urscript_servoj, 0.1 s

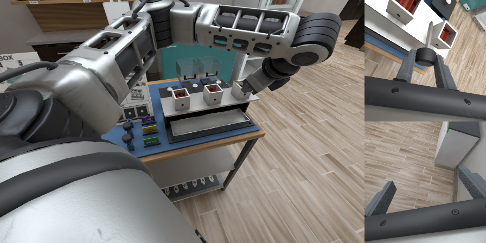R joints 124 76 -82 131 -114 102 -136, 413 -356 462, 77 -36 -53, -18 -92 36, 110. L joints 102 30 -96 101 64 -103 -30, 522 178 276, 46 44 -78, 89 -22 40, 33. Torso joints 487. Base. Head 45 46. Camera 97 57 511, 49 49 -72, 71 -71 0
servoj([2.1713, 1.3207, -1.4291, 2.2858, -1.9869, 1.7731, -2.3771]) # right
rq_move(0) # right
servoj([1.7798, 0.5173, -1.6754, 1.7613, 1.1176, -1.8056, -0.5280]) # left
rq_move(179) # left
set_torso([0.487])
set_base([0.000, 0.000, 0.0000])
set_head([0.7850, 0.8020])

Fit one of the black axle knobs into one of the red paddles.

servoj([2.1727, 1.3199, -1.4280, 2.2842, -1.9849, 1.7738, -2.3786]) # right
servoj([1.7474, 0.3333, -1.7773, 1.5615, 1.1082, -1.7847, -0.6800]) # left
rq_move(202) # left
set_torso([0.486])
